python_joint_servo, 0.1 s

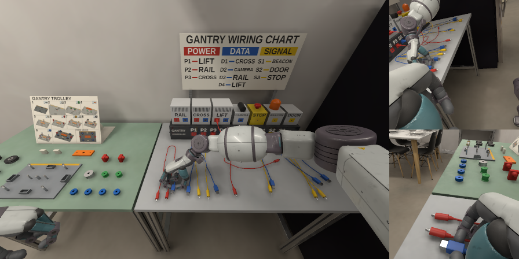R joints 100 30 -103 97 120 -45 -27, 545 95 -1, -46 6 -89, 12 99 0, 2, tips 24 44 132, 27 79 134, 9 55 80. L joints 88 115 -86 134 127 -55 -55, 295 413 143, -22 -13 -97, -50 86 0, 11, tips 24 -36 133, 26 -81 135, 8 -54 93. Torso joints 480. Base. Head 0 37. Camera 203 0 607, 80 0 -60, 0 -100 0
right.servo_j([1.746, 0.516, -1.805, 1.686, 2.086, -0.792, -0.471])
right.gripper.move(0.002)
right.move_thumb(0.024, 0.044, 0.132)
right.move_index(0.027, 0.079, 0.134)
right.move_middle(0.009, 0.055, 0.080)
left.servo_j([1.538, 2.013, -1.498, 2.337, 2.209, -0.953, -0.966])
left.gripper.move(0.011)
left.move_thumb(0.024, -0.036, 0.133)
left.move_index(0.026, -0.081, 0.135)
left.move_middle(0.008, -0.054, 0.093)
torso.move(0.480)
base.move(0.000, 0.000, 0.000)
head.move(0.000, 0.647)

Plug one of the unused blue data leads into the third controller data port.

right.servo_j([1.745, 0.516, -1.806, 1.683, 2.086, -0.792, -0.472])
right.gripper.move(0.009)
right.move_thumb(0.023, 0.039, 0.133)
right.move_index(0.026, 0.084, 0.135)
left.servo_j([1.538, 2.012, -1.497, 2.337, 2.209, -0.953, -0.965])
left.move_index(0.026, -0.080, 0.135)
left.move_middle(0.008, -0.054, 0.094)
head.move(-0.003, 0.647)
